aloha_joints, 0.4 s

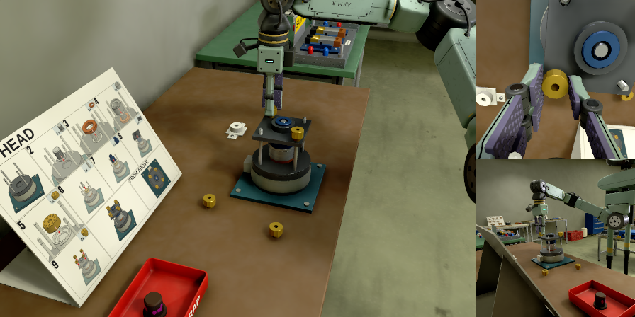R joints 74 114 -79 95 -65 97 18, 684 -185 183, 0 0 -100, -11 99 0, 26. Torso joints 616. Base. Camera 451 714 643, 28 -79 -55, -95 -32 -1
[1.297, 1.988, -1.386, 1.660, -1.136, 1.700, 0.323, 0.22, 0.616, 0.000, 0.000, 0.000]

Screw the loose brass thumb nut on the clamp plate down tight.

[1.300, 1.988, -1.384, 1.663, -1.131, 1.699, 1.211, 0.14, 0.617, 0.000, 0.000, 0.000]
